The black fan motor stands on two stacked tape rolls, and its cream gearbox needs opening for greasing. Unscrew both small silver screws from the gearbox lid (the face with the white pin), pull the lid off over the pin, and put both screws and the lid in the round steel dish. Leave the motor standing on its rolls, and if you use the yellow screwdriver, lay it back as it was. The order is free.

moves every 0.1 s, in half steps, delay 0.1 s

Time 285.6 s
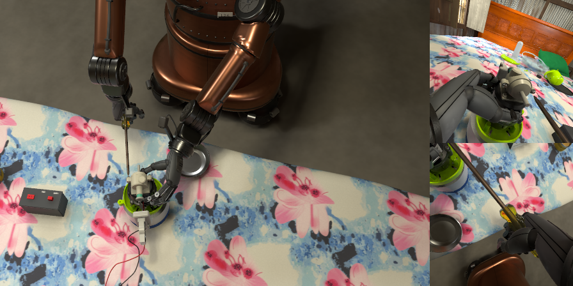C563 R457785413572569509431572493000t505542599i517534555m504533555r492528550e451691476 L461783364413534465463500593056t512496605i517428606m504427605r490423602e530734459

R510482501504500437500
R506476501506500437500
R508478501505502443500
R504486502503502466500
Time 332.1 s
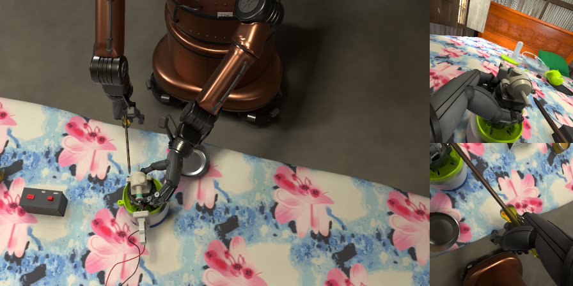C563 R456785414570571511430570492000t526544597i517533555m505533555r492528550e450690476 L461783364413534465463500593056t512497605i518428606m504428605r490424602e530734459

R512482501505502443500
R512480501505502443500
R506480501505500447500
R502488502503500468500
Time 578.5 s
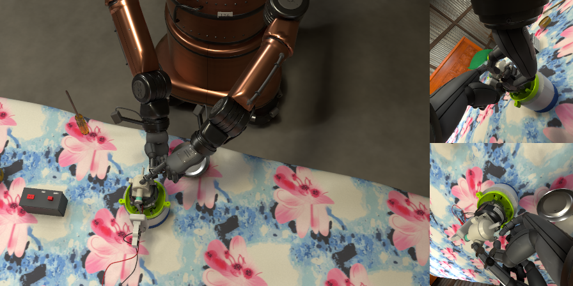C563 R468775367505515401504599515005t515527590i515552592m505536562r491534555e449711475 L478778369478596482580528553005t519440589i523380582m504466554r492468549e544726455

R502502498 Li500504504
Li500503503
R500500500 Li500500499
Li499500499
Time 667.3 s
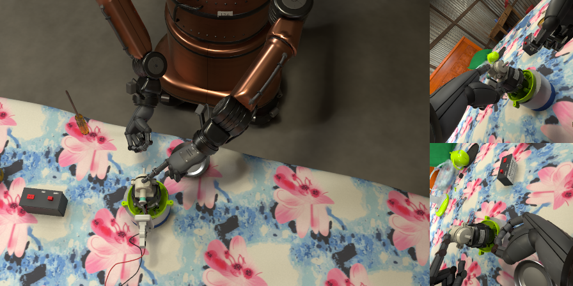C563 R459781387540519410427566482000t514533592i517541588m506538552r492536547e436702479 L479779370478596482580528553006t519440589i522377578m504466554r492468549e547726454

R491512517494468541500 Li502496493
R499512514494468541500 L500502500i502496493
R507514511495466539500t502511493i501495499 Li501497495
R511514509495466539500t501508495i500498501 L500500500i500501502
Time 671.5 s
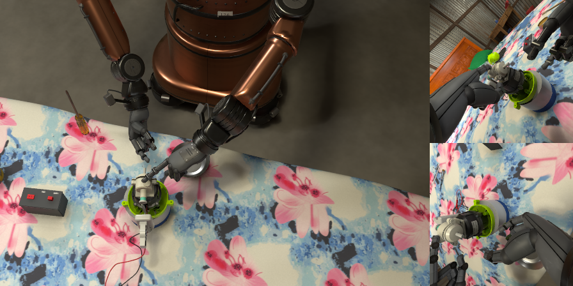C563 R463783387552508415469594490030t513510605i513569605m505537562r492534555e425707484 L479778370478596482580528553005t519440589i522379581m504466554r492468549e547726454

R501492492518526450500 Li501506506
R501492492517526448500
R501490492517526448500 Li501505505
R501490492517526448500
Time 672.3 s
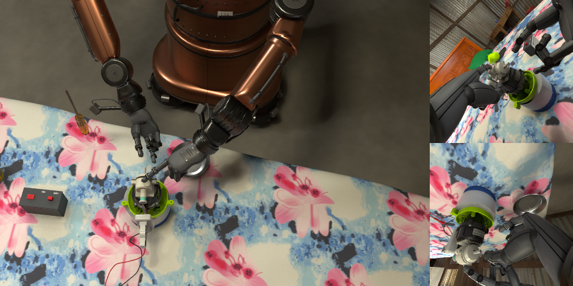C563 R462779383517508402547587515030t513510605i513569605m505537562r492534555e425708484 L479778370478596482580528553005t519440589i523380581m504466554r492468549e547726454

R501488490518526450500 Li498505506
R501488490516526452500
R501488484514522459500
R500490480511518465500 L502506500
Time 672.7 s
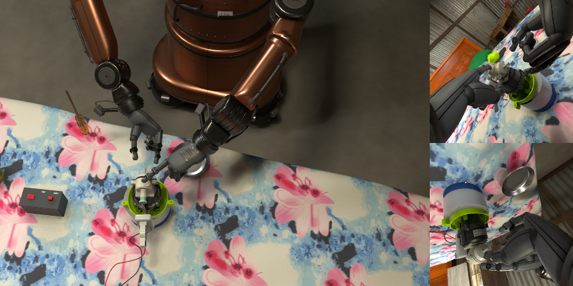C563 R462777381501518402579560512030t513510605i513569605m505537562r492534555e426709484 L479778370478596482580528553005t519440589i522379581m504466554r492468549e547726454

R503490472508512477500 Li500506506
R501492470505506490500 L502504500
R502494482 Li501505505
hold
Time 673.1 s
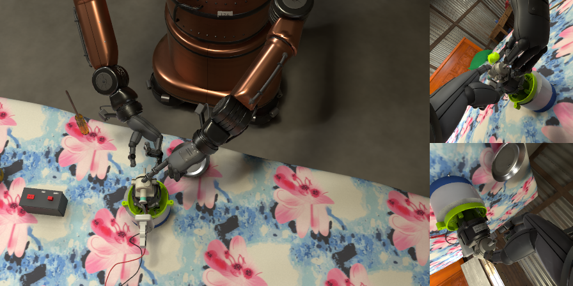C563 R462775375495525403590544507030t513510605i513569605m505537562r492534555e432709480 L479778370478596482580528553005t519440589i522380582m504466554r492468549e547726454

R498500500 Li501505504
hold
R500500498 Li500504504
R499500494
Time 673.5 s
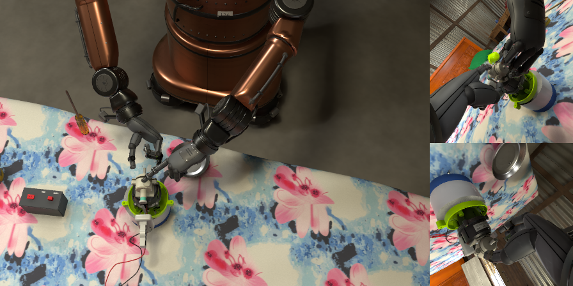C563 R462775374495525403590544507030t513510605i513569605m505537562r492534555e433709480 L479778370478596482580528553005t519440589i523380581m504466554r492468549e547726454

R499502492498500498500 Li499504505
R501502490 Li498505506
R501502488
R501500488500498500500
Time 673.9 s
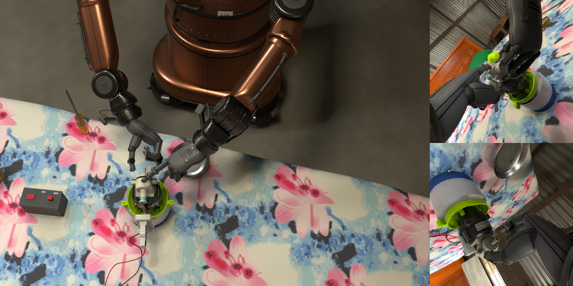C563 R462775373495524403590543507030t513510605i513569605m505537562r492534555e435711479 L479778370478596482580528553005t519440589i523379581m504466554r492468549e547726454

R501500490 Li499505506
R499500490
R501500490
R501500492 Li500506506
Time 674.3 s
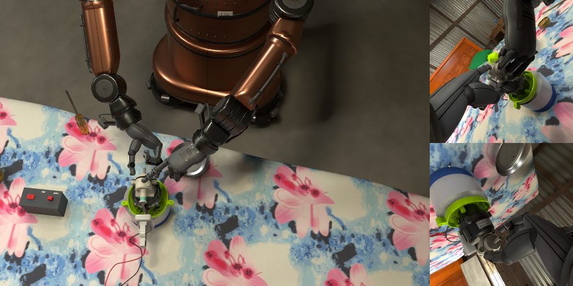C563 R462775370496524403590543507030t513510605i513569605m505537562r492534555e439713478 L479778370478596482580528553005t519440589i522379581m504466554r492468549e547726454

R501500492 Li500505505
R499500490 Li501503502
R499500490
R501500492
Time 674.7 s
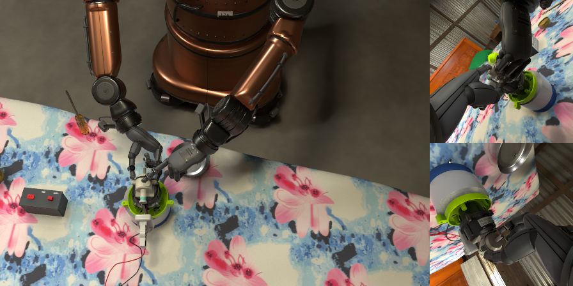C563 R462775368496524403590543507030t513510605i513569605m505537562r492534555e442715477 L479778370478596482580528553005t519440589i522380581m504466554r492468549e547726454

hold
L502504500i500504505
Li499504506
L502504502
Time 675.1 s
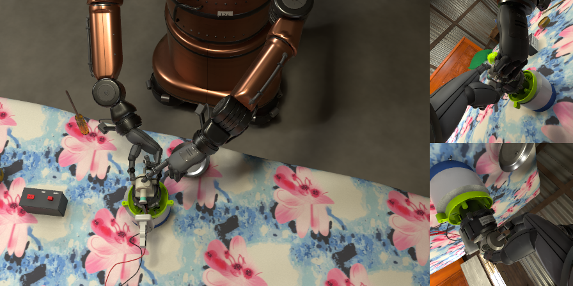C563 R462776367496524403590543507030t513510605i513569605m505537562r492534555e444716477 L479778370478596482580528553005t519440589i523379580m504466554r492468549e547726454

Li498506507
Li498507508
Rt500505500i500495500 Li499504504
Li500501501
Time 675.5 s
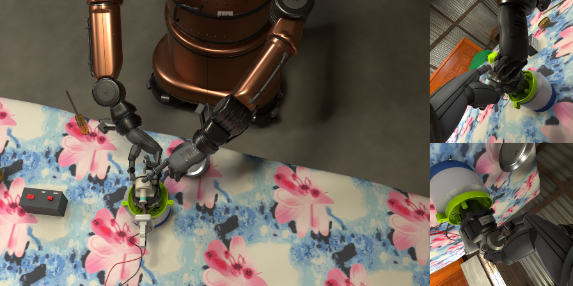C563 R462775367496524403590543507030t513510605i513569605m505537562r492534555e444716477 L479778370478596482580528553005t519440589i522379581m504466554r492468549e548726454

Rt500505500i500495500 Li501496495
Rt500505500i500496500 Li501495493
Rt500503499i500498500 Li502495493
Rt500507499i500494499m500500498r500500499 L500500500i502496493
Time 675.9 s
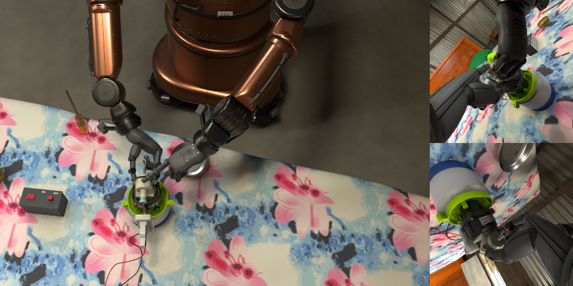C563 R462775367496524403590543507023t512514605i513563605m505537562r492534555e444716477 L479779370478596482580528553007t519440589i523376577m504466554r492468549e548726454

Rt501511498i501491498m501500497r500500497 Li501499498
Rt501512498i501490498 L500500500i499503503
Rt501514497i501490498m500500497 L500502500i499503504
Rt501514498r500500498 L500502500
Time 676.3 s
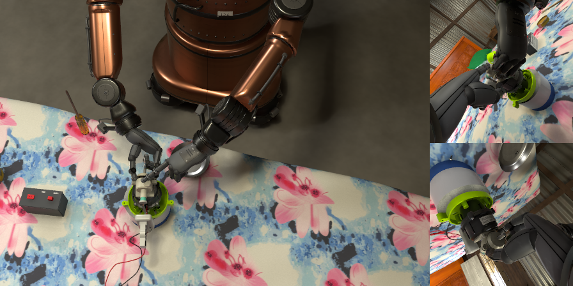C563 R462775367496524403590543507020t513515604i513560604m506537559r492534552e444716477 L479779370479596483580527553007t519440589i523376577m504466554r492468549e547726454

Rm500500497r500500498 Li499499499
Rr500500498 L502504500i499497496
Ri501490498m500500497r500500498 Li499496494
L500502500i499498496
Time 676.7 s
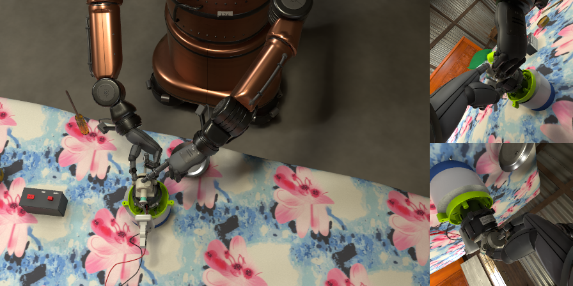C563 R462775367496524403590543507020t512516604i513560605m505537556r492534550e444716477 L479779370479596482580528553007t519440589i523375575m504466554r492468549e547726455

R500500502m500500498r500501498 Li500501501
R498498504 Li500505507
R499498506m500501498 L500502500i500506508
R499498506 Li500509511
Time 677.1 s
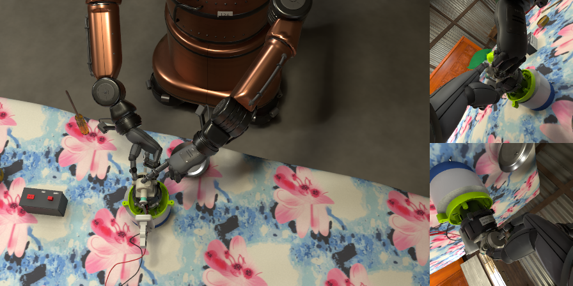C563 R462775368496524403590543507016t512519604i513559605m505537554r492534548e443716477 L479779370479596482580527553007t519440589i522375575m504466554r492468549e546726455

R499498508t500507499i500493499r500501499 Li500510512
R500500500t501503500i500496500 L502504502i500510512
Rt500502500m500500501r500501500 Li499510511
Rm500500502r500500501 Li499512512
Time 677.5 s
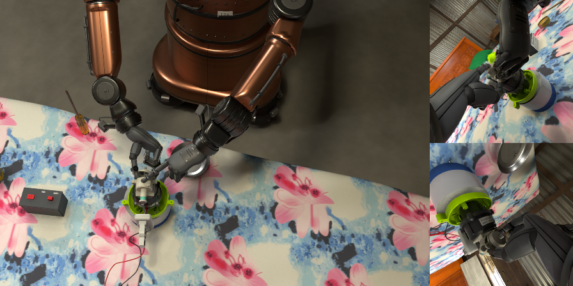C563 R462775368496524403590543507016t512520604i513560605m505538553r492535547e442715477 L479779370478596482580529553006t519440589i523377579m504466554r492468549e547726455

R498498498m500499503r500500502 Li499513513
Li499514513
L502510502i499514513
Ri500496499
Rt500501500i500498500
Rt500499500i500501500 L504510502
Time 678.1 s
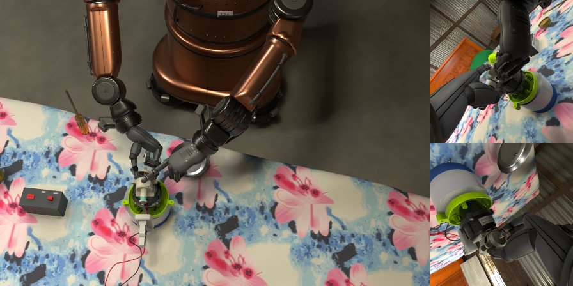C563 R462775368496524403590543507016t513520604i513560605m505537556r492535549e442715477 L479778370477596482579529553005t519440589i522379581m504466554r492468549e547726455

Rt500497500i500503500 L504508502
Rt500494500i500504500 L504508502
Rt500489500i500509500m500500502r500499502 L504508502i500512511
Rm500500504r500499504 L504508502
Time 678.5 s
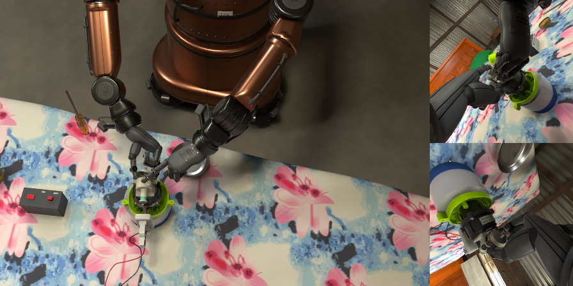C563 R462775368496524403590543507020t513518604i513563605m505537556r492535549e442715477 L479778370477596482579529553005t519440589i522380582m504466554r492468549e547726455

Rt500494500i500504500m500500505r500499504 L504508502i500511510
Rt500498500m500500504r500499504 L504506502i500510510
Rm500500503 Li500509509
hold
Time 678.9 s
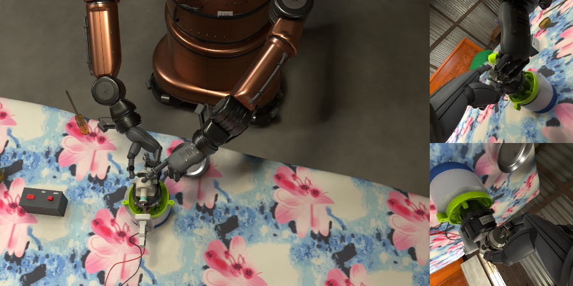C563 R462775368496524403590543507031t513509604i513570606m505536561r492534554e442715477 L479778370477596482579529553004t519440589i522380582m504466554r492468549e547726454

Li500508507
L504506502i500507506
Li500505504
hold
Li500504504
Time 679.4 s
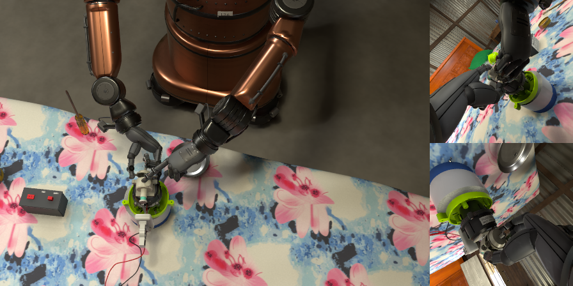C563 R462775368496524403590543507031t513509604i513570606m505536562r492534555e442715477 L479778370478596482580528553005t519440589i523380582m504466554r492468549e547726454

R498502502498504500500
R499502508496510500500 Li500504505
R499502510494512503500 Li499505506
R499500510494512503500
